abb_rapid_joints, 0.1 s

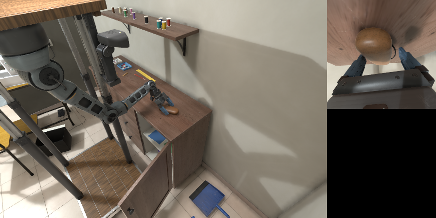R joints -105 21 7 75 -41 -84 72, 337 596 826, 58 28 -76, -44 90 -1, 94. Torso joints 481. Camera 1036 9 1650, -59 45 -67, 64 76 -5
MoveAbsJ [-105.4,21.3,7.2,74.8,-41.1,-83.6,72.3], vmax, fine, tool0;
g_MoveTo 94.0;
Set_torso [481.1];

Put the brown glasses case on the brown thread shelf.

MoveAbsJ [-105.3,21.3,7.2,74.2,-41.0,-83.1,72.6], vmax, fine, tool0;
